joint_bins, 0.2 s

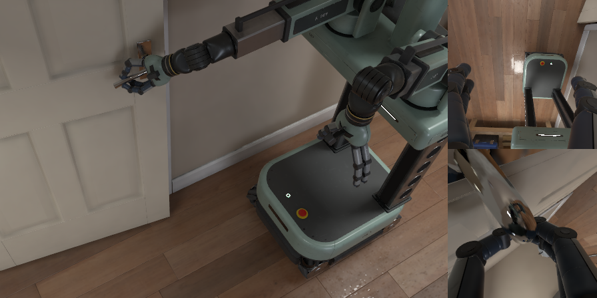R joints -1 87 139 -47 -49 -100, 761 -294 997, 63 -54 -56, -18 59 -79, 2, tips 0 -13 144, 12 1 144, -12 11 146. L joints 14 115 50 0 -115 76, 465 274 1117, 0 0 -100, 0 -100 0, 126, tips 0 75 145, 12 -74 147, -12 -74 147. Torso joints 655. Camera 1131 699 2091, -36 -48 -80, -85 52 7

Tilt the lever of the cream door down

117 122 129 90 130 177 0 128 128 128 128 128 128 128 128 128 128 128 128 128 128 128 255 128 128 128 128 128 128 128 128 128 128
